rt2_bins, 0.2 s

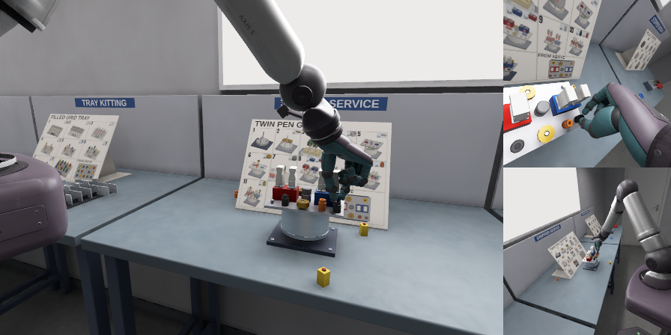R 561 -272 132, 0 1 -100, 87 -49 0, 0, tips 15 36 124, 17 57 125, 7 43 72, -10 40 63, -21 39 57. Base. Camera 38 -441 311, 78 59 -23, 60 -80 1

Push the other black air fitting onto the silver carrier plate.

0 127 128 128 128 128 128 232 128 128 128 128 128 128 128 128 129 128 128 128 128 128 129 128 128 128
